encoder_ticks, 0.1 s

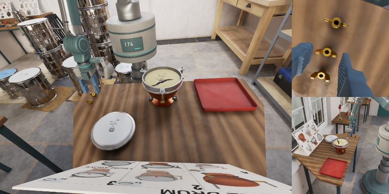R joints 22 56 108 1 16 -17, 499 -191 40, 1 0 -100, 10 100 0, 49. Torso joints 255. Base. Camera 1077 107 476, -75 -5 -66, 2 99 -10
2301,2680,3277,2054,2228,1852,49,255,0,0,2048

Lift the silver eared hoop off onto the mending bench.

2262,2614,3302,2047,2273,1920,40,255,0,0,2048
